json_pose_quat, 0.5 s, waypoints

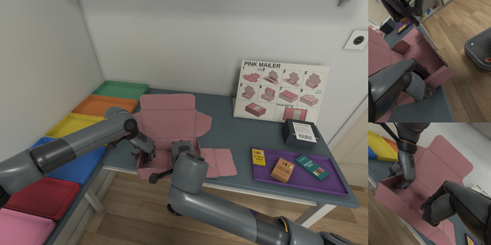R 497 86 895, 23 6 -97, 94 25 24, 0, tips 34 48 86, 23 40 121, 6 44 78, -13 40 68. L 540 248 814, -3 25 -97, -17 95 25, 4, tips 17 -36 122, 24 -57 122, 6 -57 121, -13 -57 120. Base. Head 9 41. Camera 130 12 1402, 74 11 -66, 15 -99 0
{"right": {"position": [0.497, 0.086, 0.895], "rotation": [0.075, 0.604, 0.788, 0.096], "gripper": 0.000, "thumb": [0.034, 0.048, 0.086], "index": [0.023, 0.040, 0.121], "middle": [0.006, 0.044, 0.078], "ring": [-0.013, 0.040, 0.068]}, "left": {"position": [0.540, 0.248, 0.814], "rotation": [0.006, 0.089, -0.988, -0.128], "gripper": 0.004, "thumb": [0.017, -0.036, 0.122], "index": [0.024, -0.057, 0.122], "middle": [0.006, -0.057, 0.121], "ring": [-0.013, -0.057, 0.120]}, "base": [0.000, 0.000, 0.000], "head": [0.150, 0.720]}

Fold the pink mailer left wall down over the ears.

{"right": {"position": [0.495, 0.128, 0.894], "rotation": [0.124, 0.582, 0.786, 0.168], "thumb": [0.026, 0.045, 0.082], "index": [0.023, 0.043, 0.122], "middle": [0.006, 0.044, 0.075], "ring": [-0.013, 0.040, 0.067]}, "left": {"position": [0.540, 0.249, 0.803], "rotation": [0.011, 0.089, -0.987, -0.130], "gripper": 0.000, "thumb": [0.021, -0.061, 0.111], "index": [0.024, -0.048, 0.119], "middle": [0.006, -0.055, 0.121], "ring": [-0.014, -0.055, 0.120]}, "head": [0.151, 0.720]}
